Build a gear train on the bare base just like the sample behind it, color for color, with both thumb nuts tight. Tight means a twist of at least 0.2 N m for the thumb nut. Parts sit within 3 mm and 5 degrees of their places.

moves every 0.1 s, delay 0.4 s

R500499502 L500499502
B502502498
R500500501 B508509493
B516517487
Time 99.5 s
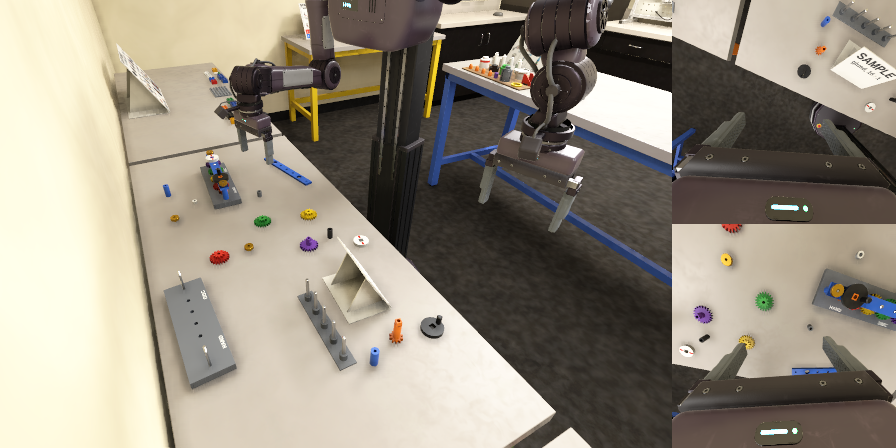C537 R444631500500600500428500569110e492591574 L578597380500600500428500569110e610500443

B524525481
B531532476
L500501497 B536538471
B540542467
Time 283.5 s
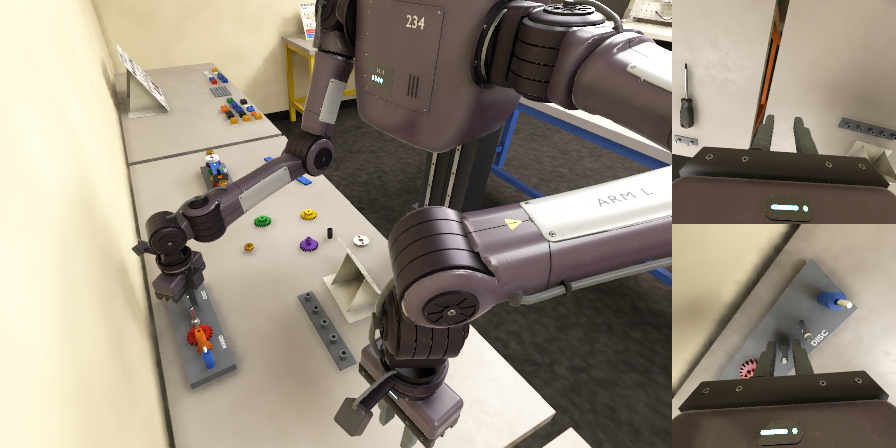C537 R419671391499600500527500596023e487602450 L520628305499600500440500580028e590536309

R500482502
R501477502
R504473505500499500500
R509474511501498500503
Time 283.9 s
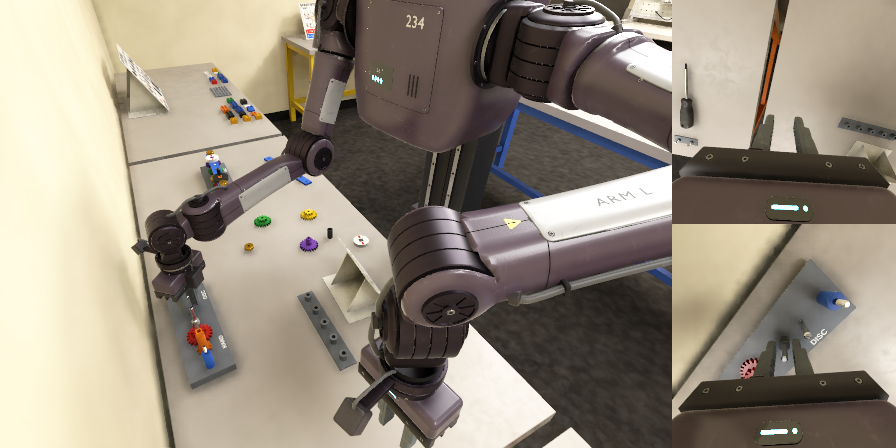C537 R419668391499600500527500596023e487602451 L520628305499600500440500580028e590536309

R520484521501497500500
R531496529500496499505
R535503534500496499500
R535505535500496500506
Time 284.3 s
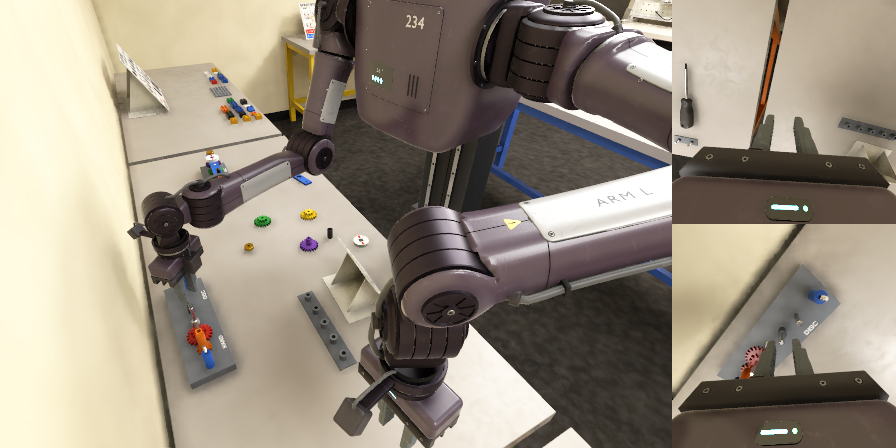C537 R421659392499600500526500596023e487603453 L520629305500600500440500580028e590536309

R534506535500496500500
R534506534500496499500
R534506534500495499500
R534506533500495500505
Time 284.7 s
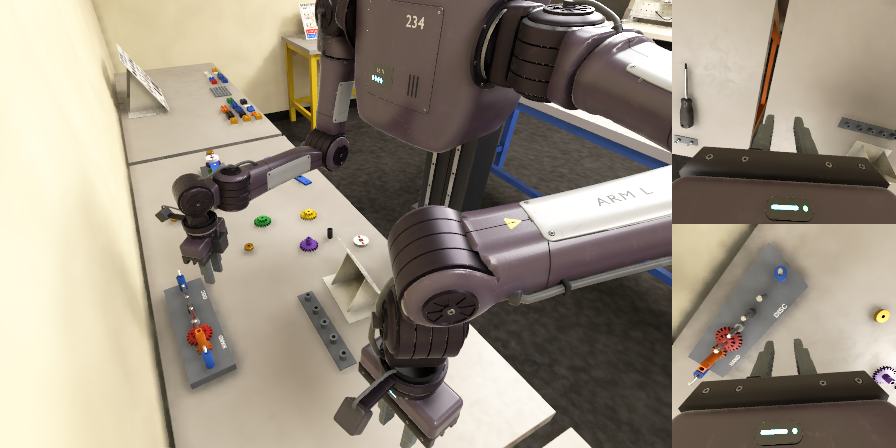C537 R434657405499600500521500598030e496607466 L520628305499600500440500580028e590536309

R534505534500496500500
R534505535501496500500
R534505535501497500500
R534504534500497500500
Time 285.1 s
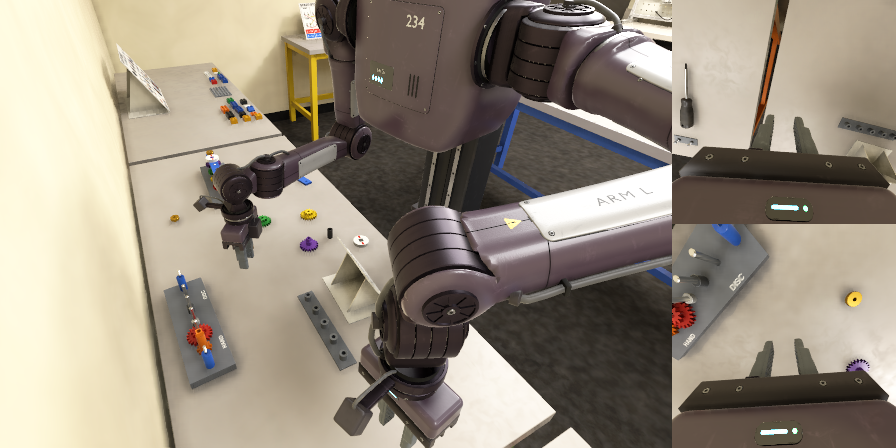C537 R451660421499600500513500599035e515606485 L520628305500600500440500580028e590536309

R533504534
R534504534500499499504
R535504534
R534504534
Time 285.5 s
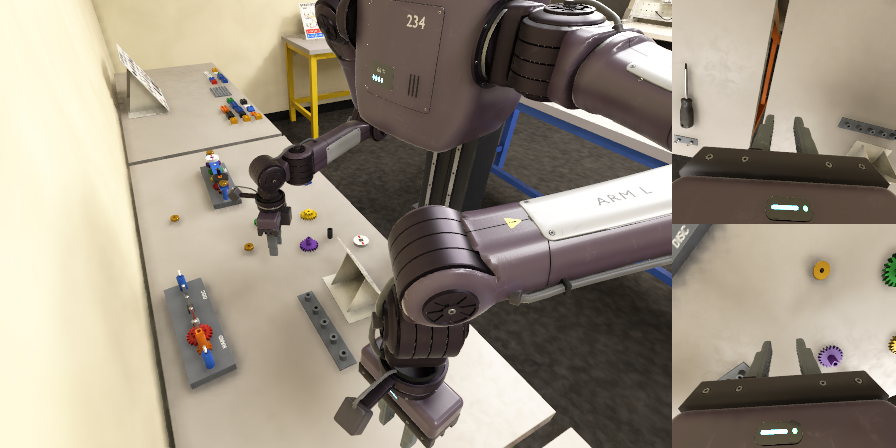C537 R467662436499600500507500600035e531599499 L520628305499600500440500580028e590536309

R534504534
R534504533500500500497
R530506529e531464499
R524509525e523472496
